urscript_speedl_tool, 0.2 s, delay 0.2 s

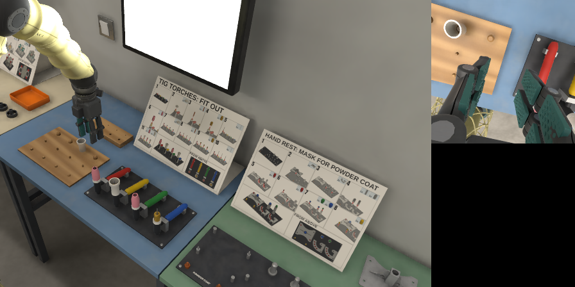R -350 852 1012, 0 100 -1, 82 0 -58, 45. Base. Camera 1026, 6 64 76, 100 -10 0

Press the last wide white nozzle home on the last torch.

speedl(in_tool([0.049, -0.185, 0.055, 0.01, 0.01, 0.00]), a=5)
rq_move(142)
set_base([0.000, 0.000, 0.00])
